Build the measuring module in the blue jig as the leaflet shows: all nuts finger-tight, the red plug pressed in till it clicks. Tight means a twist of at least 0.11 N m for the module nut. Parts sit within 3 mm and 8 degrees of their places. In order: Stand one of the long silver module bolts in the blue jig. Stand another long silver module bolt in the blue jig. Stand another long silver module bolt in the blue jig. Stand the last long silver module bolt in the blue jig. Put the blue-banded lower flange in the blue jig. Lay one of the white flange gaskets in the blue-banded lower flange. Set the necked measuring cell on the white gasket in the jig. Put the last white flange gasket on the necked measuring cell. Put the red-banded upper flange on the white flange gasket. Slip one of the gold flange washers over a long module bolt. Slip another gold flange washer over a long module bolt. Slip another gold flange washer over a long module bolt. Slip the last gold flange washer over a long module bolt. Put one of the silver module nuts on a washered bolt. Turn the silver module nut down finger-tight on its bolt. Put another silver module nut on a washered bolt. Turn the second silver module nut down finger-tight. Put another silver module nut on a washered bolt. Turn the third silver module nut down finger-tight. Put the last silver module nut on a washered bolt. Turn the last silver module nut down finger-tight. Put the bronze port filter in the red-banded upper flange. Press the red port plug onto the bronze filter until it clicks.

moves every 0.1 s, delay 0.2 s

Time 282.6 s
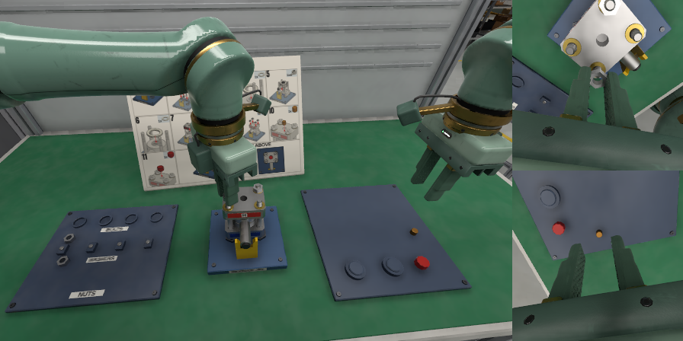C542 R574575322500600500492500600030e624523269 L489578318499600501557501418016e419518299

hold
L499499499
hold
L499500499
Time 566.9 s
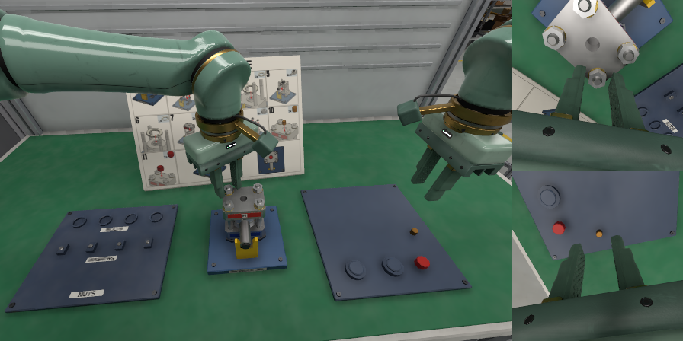C542 R574575322500600500492500600030e624523269 L487582328501600501425501434026e422515299

L500500499500469500500
L500500500500470500500
L500499500500469500500
L500499499500469500500
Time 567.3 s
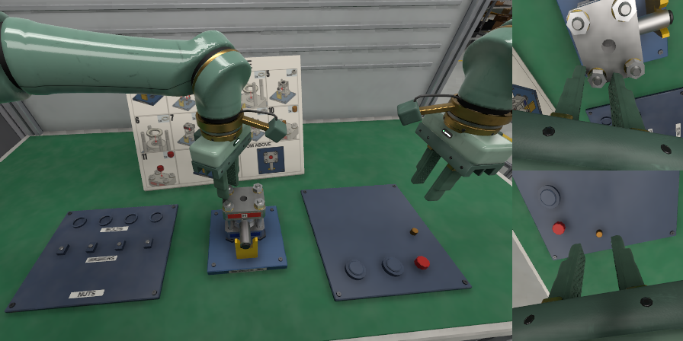C542 R574575322500600500492500600030e624523269 L487582327501600501463501407026e422515299

L500500499500469499500
L499500499500469499500
L499500500500469500500
L500499500500469500500
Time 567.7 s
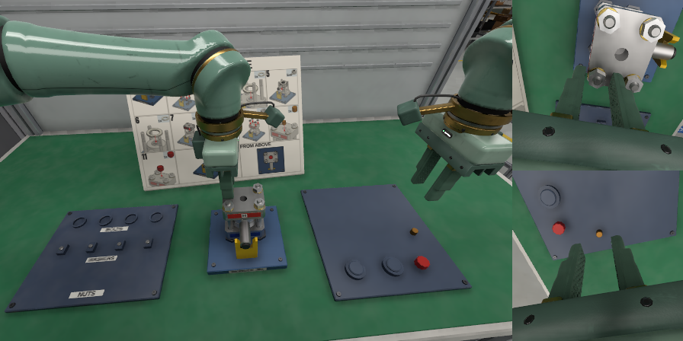C542 R574575322500600500492500600030e624523269 L487582327501600501509501400026e421517299

L500499499500470500500
L500499499500470500500
L500500500500469500500
L500500500500469500500
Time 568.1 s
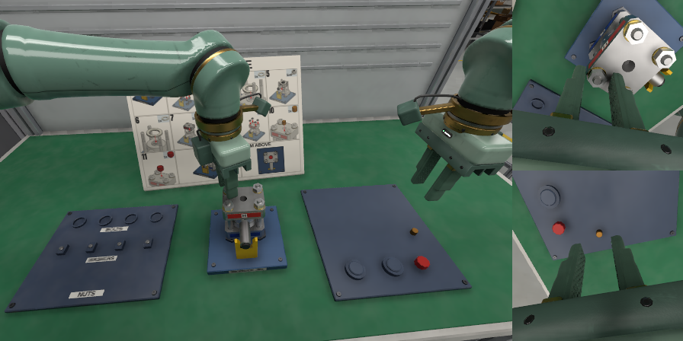C542 R574575322500600500492500600030e624523269 L487582327500600501552501415026e421518299

L500500500499469500500
L500499499499469500500
L500499499500469500500
L500499499500476500500
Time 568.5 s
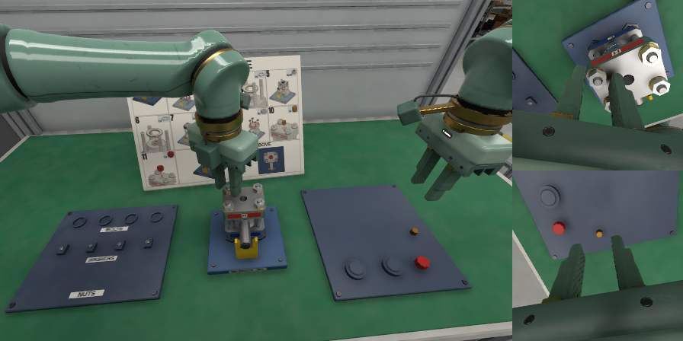C542 R574575322500600500492500600030e624523269 L488582328500600500585500447026e421519300

L500500499500489500500
hold
hold
L500499500500500500500
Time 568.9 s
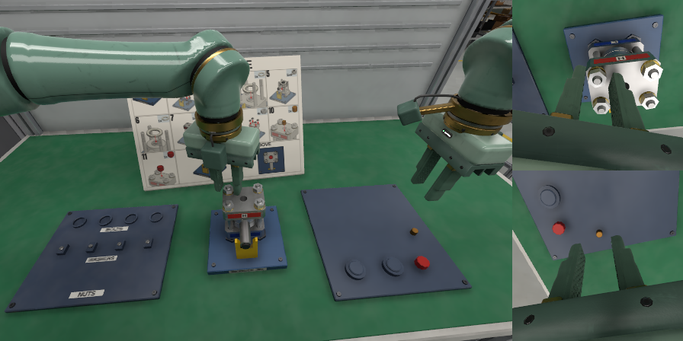C542 R574575322500600500492500600030e624523269 L488582328500600500596500473026e420520300

hold
hold
L500500499
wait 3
L500499499500500500495
hold
L500499500500500500495
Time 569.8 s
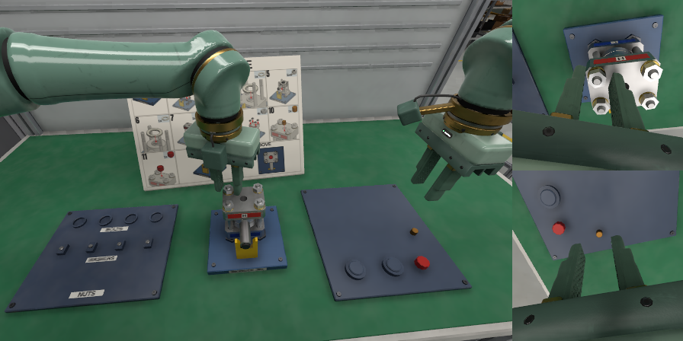C542 R574575322500600500492500600030e624523269 L488582328500600500596500473026e421520300

hold
L500500499500500500495
hold
L500500499500500500495
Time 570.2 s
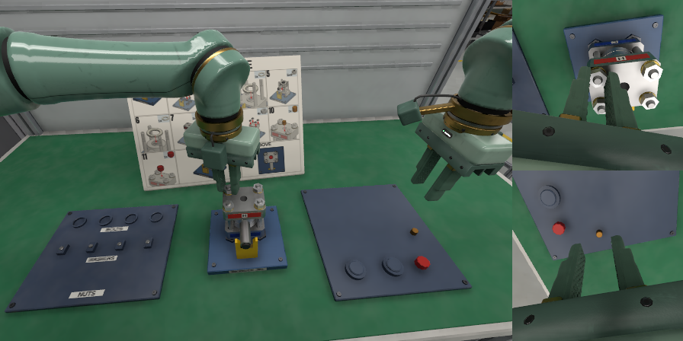C542 R574575322500600500492500600030e624523269 L488582328500600500596500473017e421520300

L500500500500500500504
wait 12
L500500499500503500500
L500500499501510500500
L500500499501514500500
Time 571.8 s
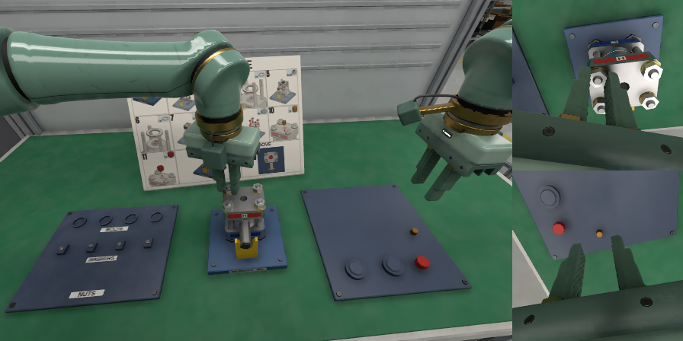C542 R574575322500600500492500600030e624523269 L488582328500600500596500472016e421520300

L500499500500515500500
L500499500500516500500
L500499500500516500500
L500499499500515500500
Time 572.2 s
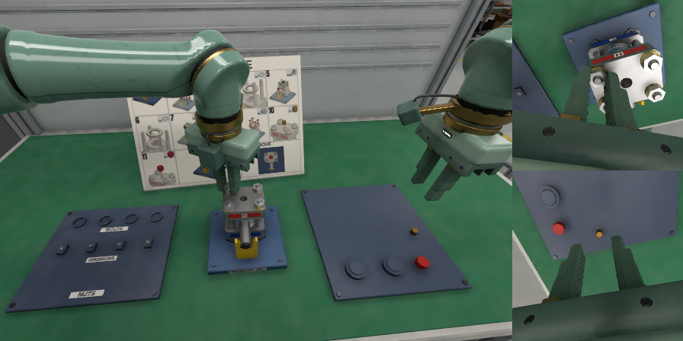C542 R574575322500600500492500600030e624523269 L488582327500600500588500453016e421519300

L500499499501515500500
L500499499501516500500
L500499500500515500500
L500499500500515500500
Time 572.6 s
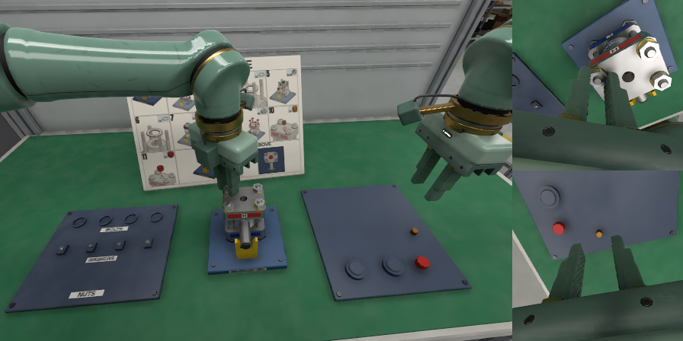C542 R574575322500600500492500600030e624523269 L488582327500600501575500434016e421519299

L500499500500515500500
L500499499501516500500
L501499499501516500500
L500499500500515500500
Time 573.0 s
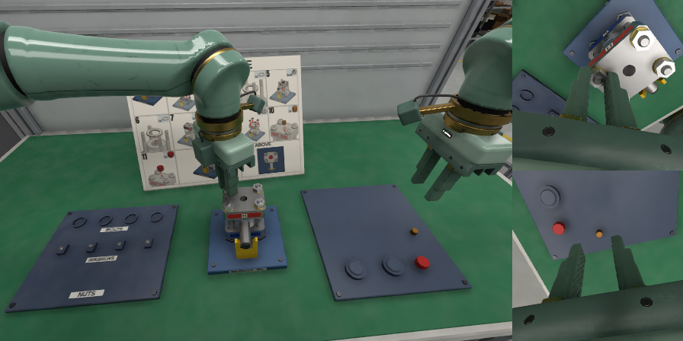C542 R574575322500600500492500600030e624523269 L488582327500600500558500419016e421518299

L500499500500515500500
L500499499500515500500
L500499499501515500500
L500499499501512500500
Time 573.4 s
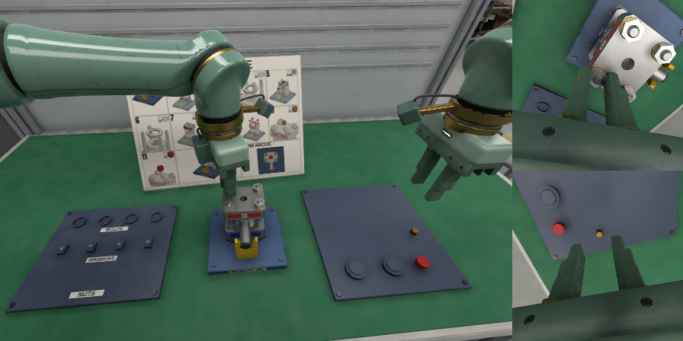C542 R574575322500600500492500600030e624523269 L487582327500600500537500407016e421517299

L500499500500506500500
hold
hold
hold
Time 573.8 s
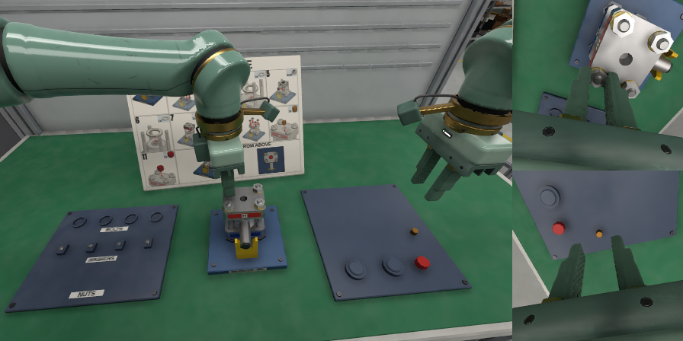C542 R574575322500600500492500600030e624523269 L487582327501600500524500403016e421517299

L500499499501508500500
L500499499501523500500
L500499500500534500500
L500500500500537500500
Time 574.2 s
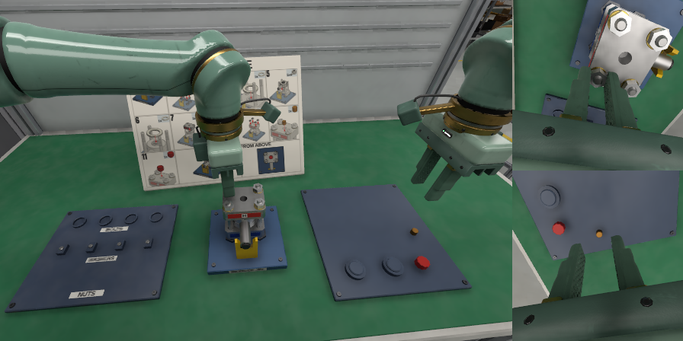C542 R574575322500600500492500600030e624523269 L487582327501600501515501401016e421517299

L500499500501537500500
L500499499501537500500
L500500500500537500500
L500500500500537500500
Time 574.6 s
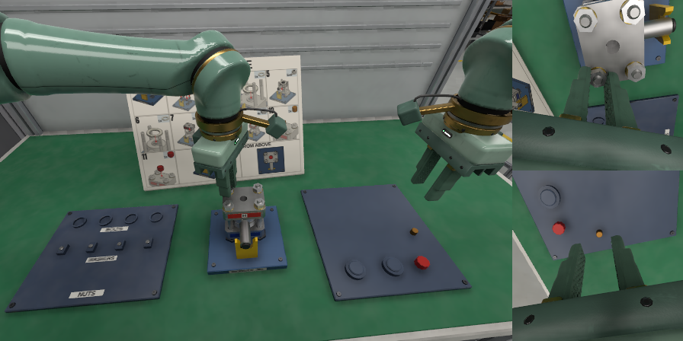C542 R574575322500600500492500600030e624523269 L487582328501600501461501408016e422516299

L500500499501537500500
L500500499501538500500
L500500500500538500500
L500499500500537500500
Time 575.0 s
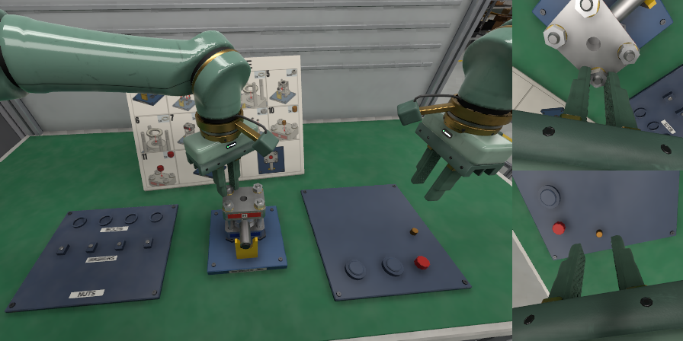C542 R574575322500600500492500600030e624523269 L487582328501600501418501442016e422515299

L500499500500537500500
L500500500501537500500
L500500499501537499500
L500499499500529499500
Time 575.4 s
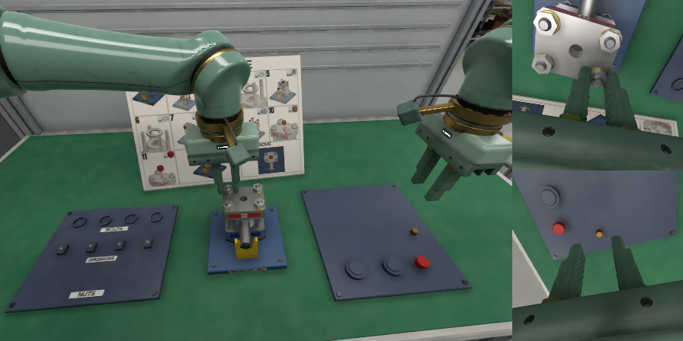C542 R574575322500600500492500600030e624523269 L487582328501600499400501495016e422514298

L500499500500514500500
hold
hold
L500499499500500500515
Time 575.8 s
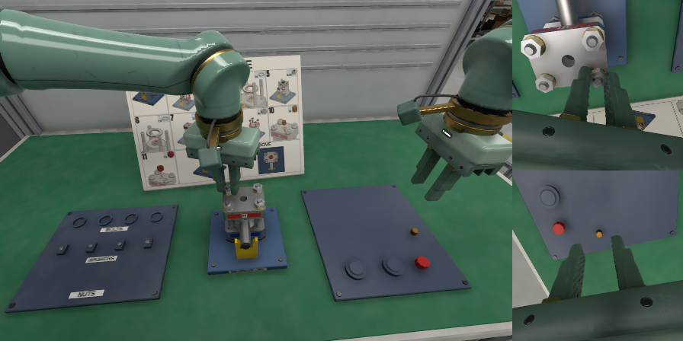C542 R574575322500600500492500600030e624523269 L487582328501600499404501527016e422513298

L500499499500500500510
hold
hold
hold
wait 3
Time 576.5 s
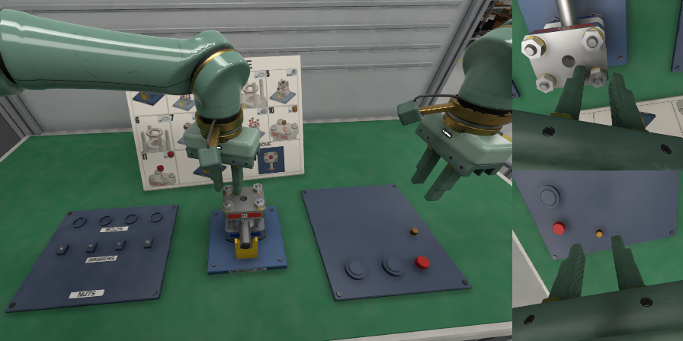C542 R574575322500600500492500600030e624523269 L487582328501600499404501527026e422513298

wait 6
L500500500500493500500
L500500500500481500500
L500500500500472500500
L500499499500469500500
L500499499500469500500
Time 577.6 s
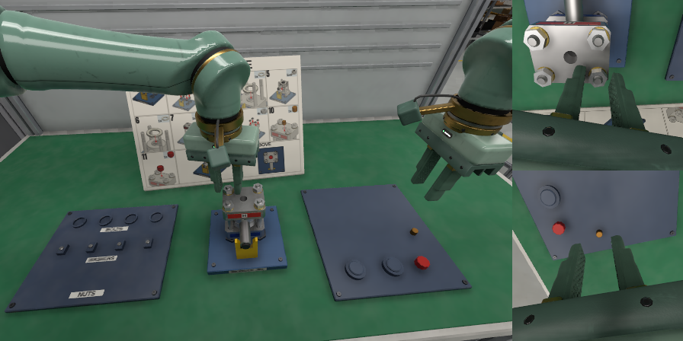C542 R574575322500600500492500600030e624523269 L487582328501600500400501509026e422513298

L499500499500469500500
L499500499500469500500
L500500499500469500500
L500499499500469500500
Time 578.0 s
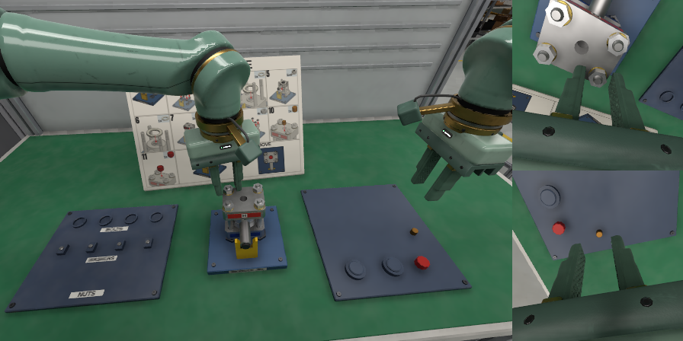C542 R574575322500600500492500600030e624523269 L487582328501600500407501463026e422514298

L500499500500469500500
L500499500500469500500
L500500500500469500500
L500500499500470500500
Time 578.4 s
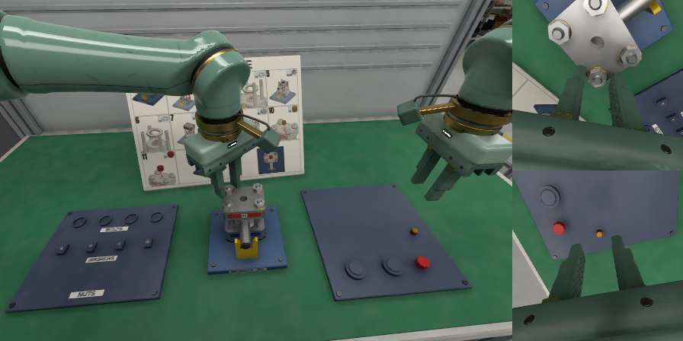C542 R574575322500600500492500600030e624523269 L487582328501600501434501425026e422515299

L500499499500470500500
L500499499500469500500
L500500500500469500500
L500500500500469499500
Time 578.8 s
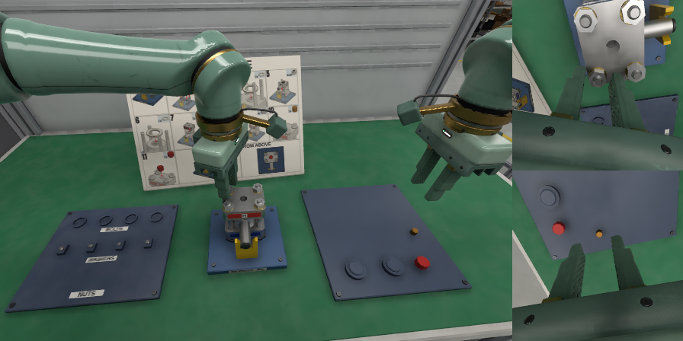C542 R574575322500600500492500600030e624523269 L487582327501600501474501404026e422516299

L500499499500469499500
L500499499500469500500
L500500500500469500500
L500500500500469500500
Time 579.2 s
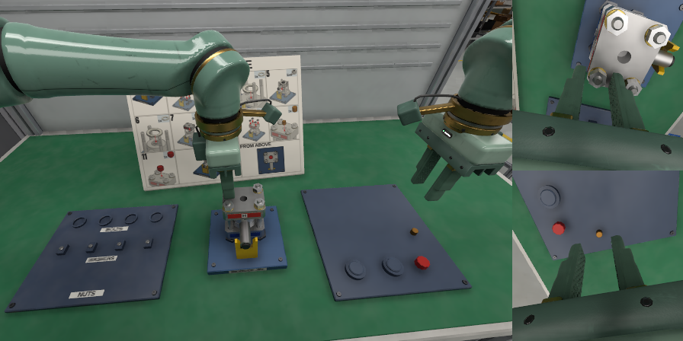C542 R574575322500600500492500600030e624523269 L487582327501600501520501402026e421517299

L500499499500469500500
L500499499500469500500
L500500499500469500500
L499500500499469500500
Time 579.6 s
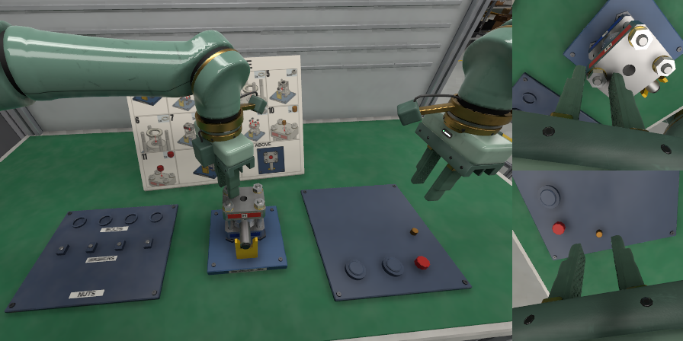C542 R574575322500600500492500600030e624523269 L488582327501600501562500422026e421518299

L499500500499470500500
L500499499500470500500
L500499499500476500500
L500499499500488500500
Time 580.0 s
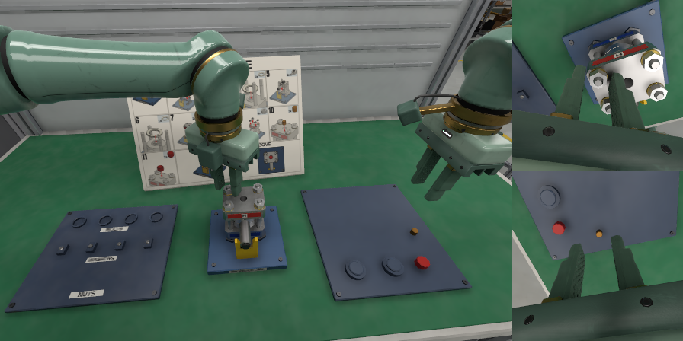C542 R574575322500600500492500600030e624523269 L488582328500600500590500457026e421519300

hold
hold
L500500500
hold
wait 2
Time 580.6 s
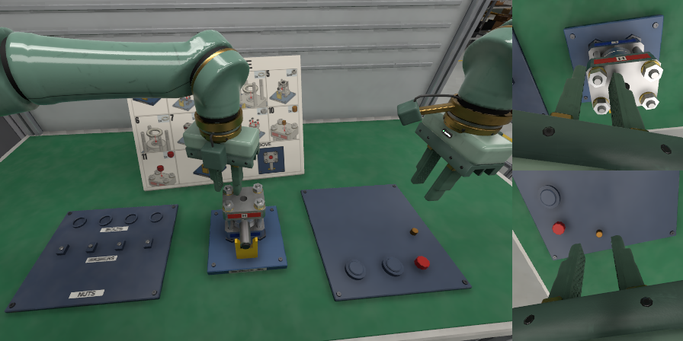C542 R574575322500600500492500600030e624523269 L488582328500600500596500473026e420520300

L500499499500500500495
hold
L500499499500500500495
hold
L500500500500500500495
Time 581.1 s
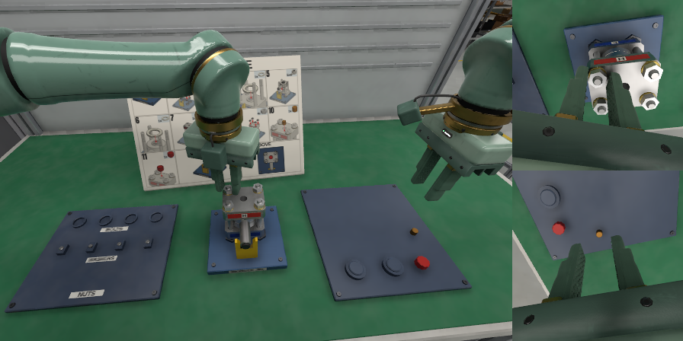C542 R574575322500600500492500600030e624523269 L488582328500600500596500473021e420520300

hold
L500500499500500500495
L500500499500500500504
hold
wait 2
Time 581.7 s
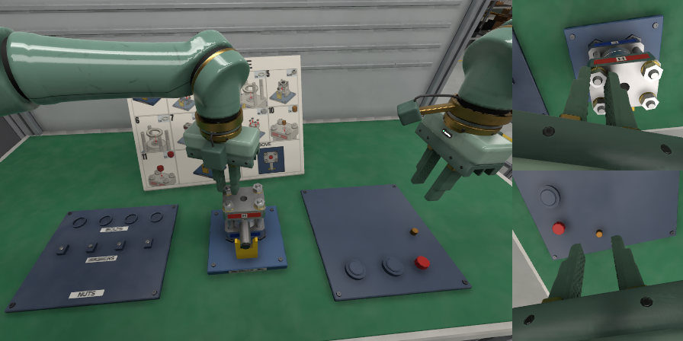C542 R574575322500600500492500600030e624523269 L488582328500600500596500473016e421520300

hold
hold
hold
hold
L500499500
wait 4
L500499499501509500500
L500499499501525500500
L500500500500536500500
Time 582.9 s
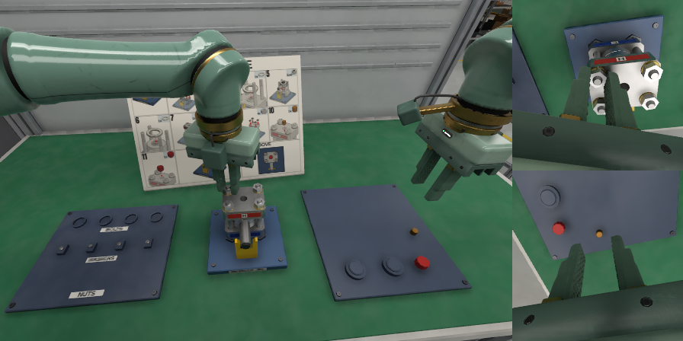C542 R574575322500600500492500600030e624523269 L488582328500600500596500471016e421520300

L500500500500540500500
L500500500501540500500
L500499499501540500500
L500499499500534500500
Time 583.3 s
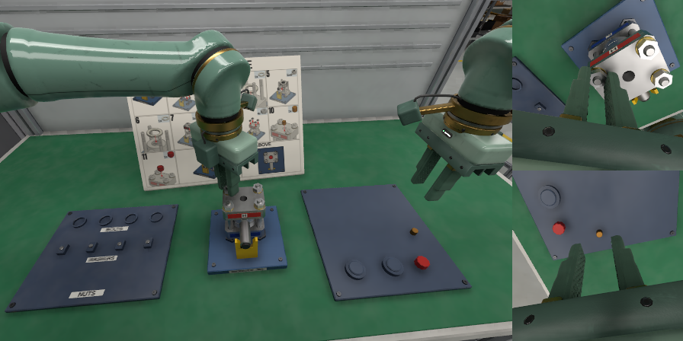C542 R574575322500600500492500600030e624523269 L488582328500600500569500427016e421519300

L500500500500490500500
hold
hold
hold
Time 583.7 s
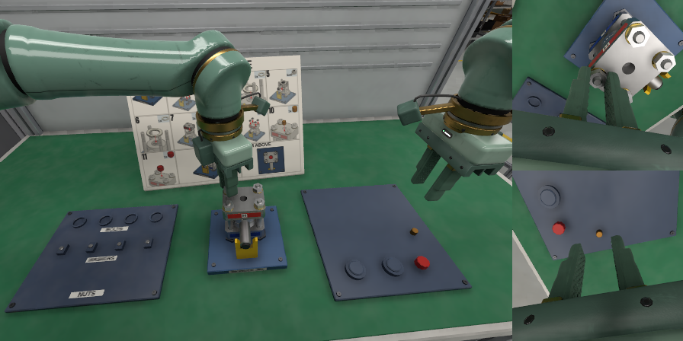C542 R574575322500600500492500600030e624523269 L488582328500600501557500418017e421518299

hold
L500500500500500500515
L500500500500500500510
L500499499
hold
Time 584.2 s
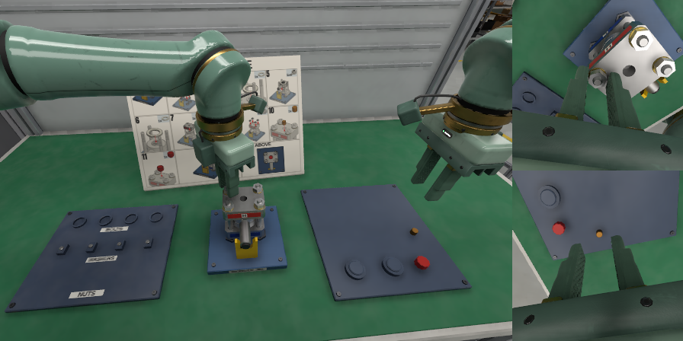C542 R574575322500600500492500600030e624523269 L488582328500600501558500419032e421518299

hold
hold
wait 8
L500500499500496500500
L500500499500485500500
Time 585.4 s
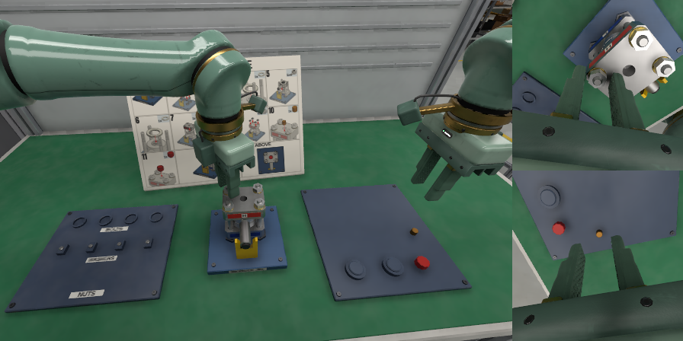C542 R574575322500600500492500600030e624523269 L488582328500600501558500419026e421518299

L500500500500474500500
L499499500500469500500
L499499499500469500500
L499500498500469500500
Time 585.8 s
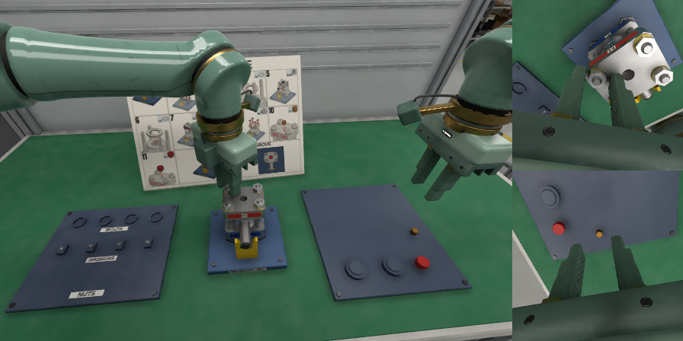C542 R574575322500600500492500600030e624523269 L488582328500600501574500432026e421518300

L500500499500469500500
L500499500500469500500
L500499500500469500500
L500500499500473500500
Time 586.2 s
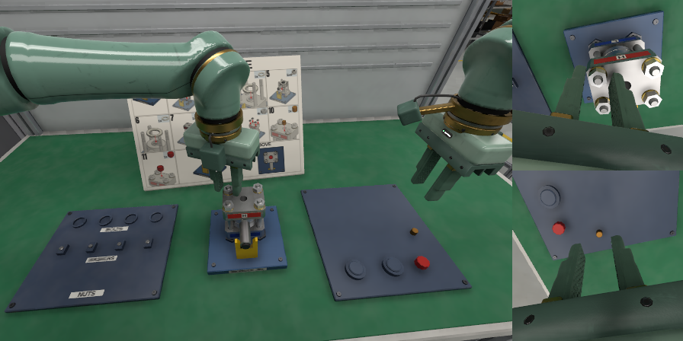C542 R574575322500600500492500600030e624523269 L488582328500600500596500473026e420520300

L500500499500485500500
hold
hold
L500499499500500500500
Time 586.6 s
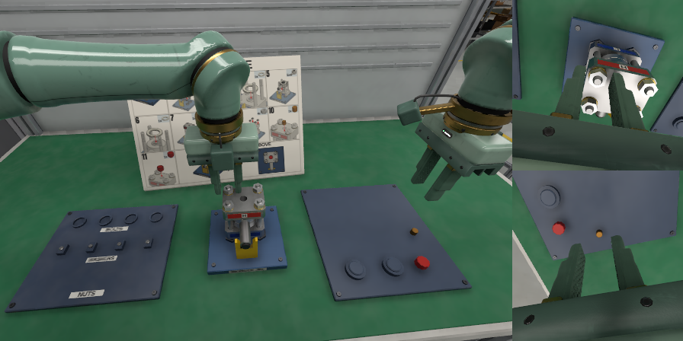C542 R574575322500600500492500600030e624523269 L488582328500600500600500509026e420521300

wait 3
L500500500500500500495
hold
L500500499500500500495
L500499499
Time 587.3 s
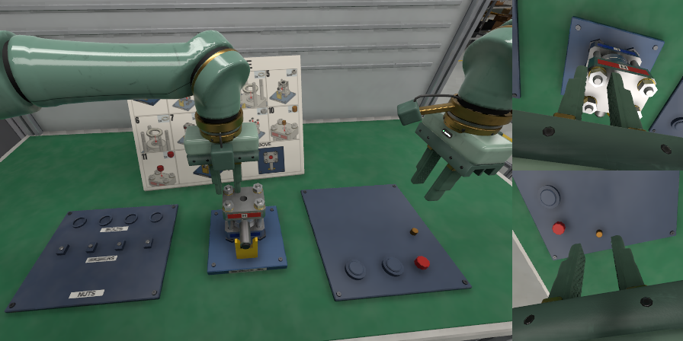C542 R574575322500600500492500600030e624523269 L488582328500600500600500510021e420521300

L500499499500500500495
hold
L500499499500500500495
L500499499500500500504
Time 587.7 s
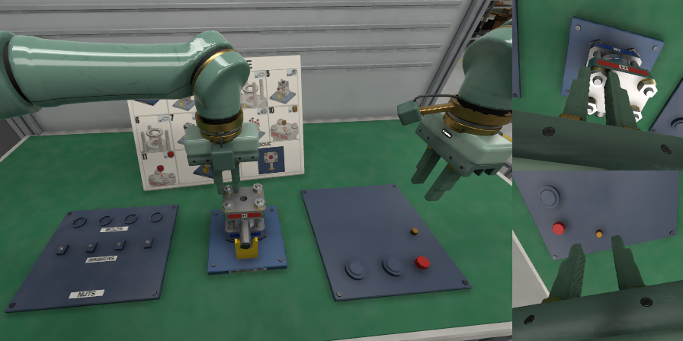C542 R574575322500600500492500600030e624523269 L488582328500600500600500510016e420521300

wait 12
L500499499500502500500
L500499499500506500500
L500499500500509500500
L500499500500510500500
L500499499500497500500
hold
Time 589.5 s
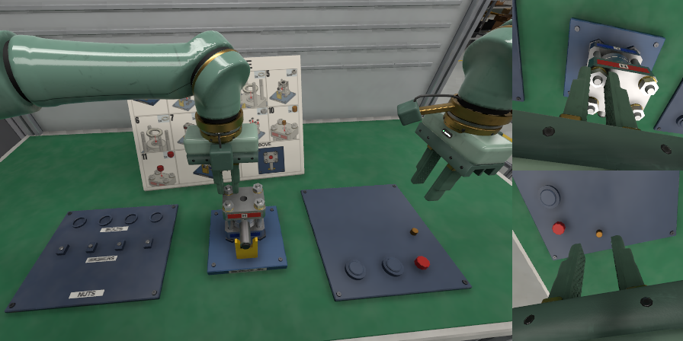C542 R574575322500600500492500600030e624523269 L488582328500600500600500503016e420521300

hold
hold
hold
L500499499500499500515
L500499499500499500510
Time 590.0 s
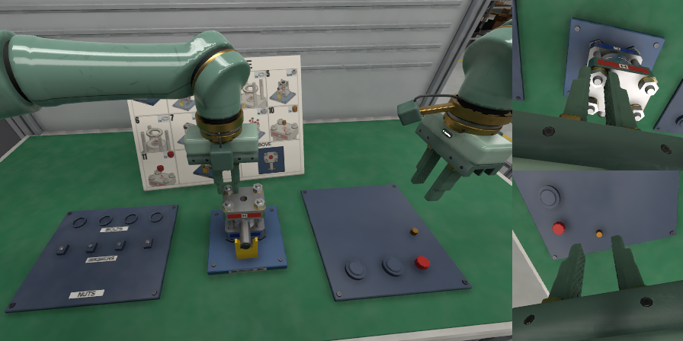C542 R574575322500600500492500600030e624523269 L488582328500600500600500505016e420521300

hold
hold
hold
hold
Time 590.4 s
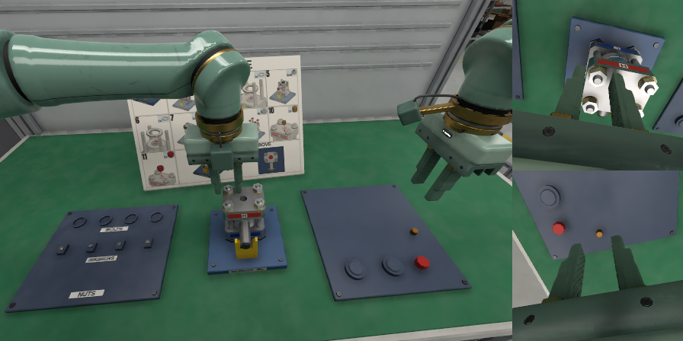C542 R574575322500600500492500600030e624523269 L488582328500600500600500506026e420521300

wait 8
L500495500
L500489499501501500500
L504488500501502500500
L510490500500503500500
L517493501500506500500
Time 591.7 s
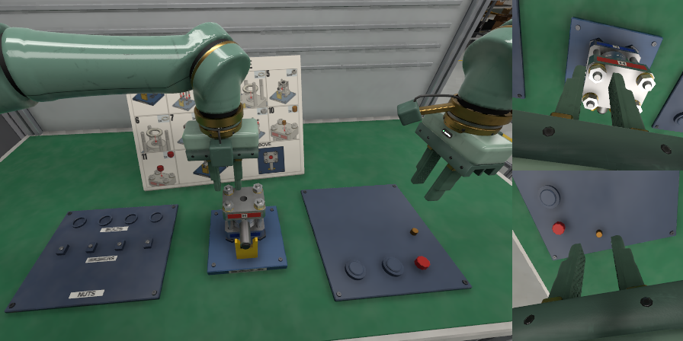C542 R574575322500600500492500600030e624523269 L488579327500600501600500505026e420519300

L522497502500508500500
L524500503500508500500
L522502502500507500500
L515504501500506500500
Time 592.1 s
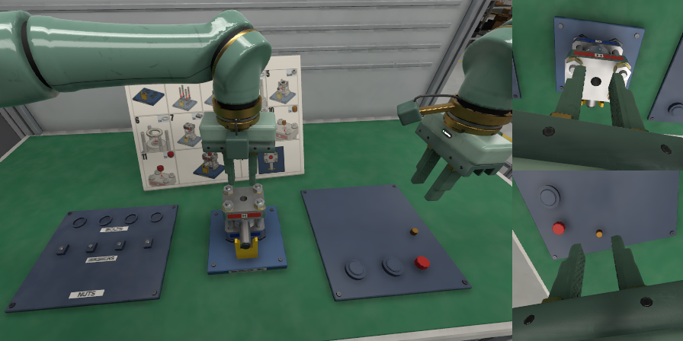C542 R574575322500600500492500600030e624523269 L496577328500600500600500496026e427518301

L508506500
L503504500
hold
hold
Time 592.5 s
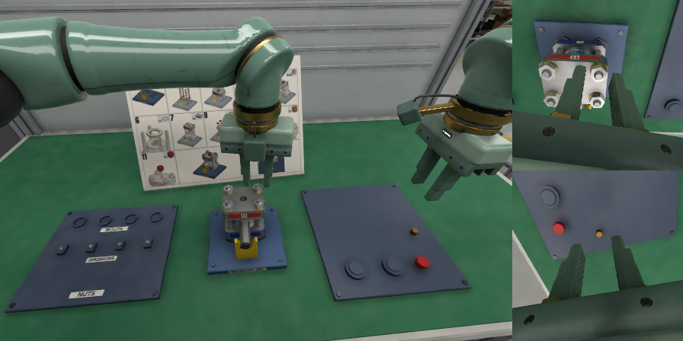C542 R574575322500600500492500600030e624523269 L502579329499600500599501489026e434519302

hold
L500501499
L501503499
L501504499
L500503499
L500502499
